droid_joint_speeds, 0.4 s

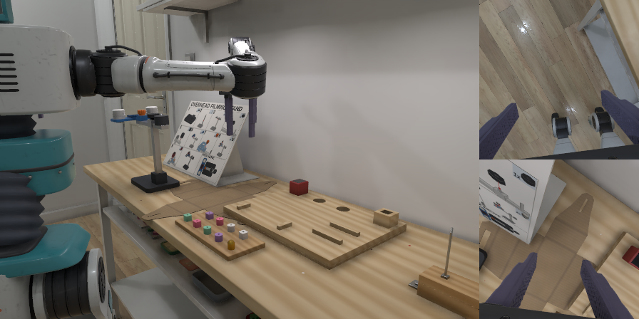R joints 99 112 -81 103 91 -107 36, 231 -602 191, 0 1 -100, -71 -70 0, 68. L joints 89 17 -63 78 83 -116 59, 508 92 246, 0 0 -100, 0 -100 0, 128. Torso joints 310. Base. Camera -816 -291 359, 93 -27 -23, -28 -96 -1

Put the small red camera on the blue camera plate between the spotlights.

[-0.35, 0.42, -0.16, -0.37, 0.00, 0.50, -0.14, 0.47, -0.03, 0.00, 0.03, 0.01, -0.04, -0.01, 0.00, 0.00, 0.007, 0.000, 0.000, 0.000]
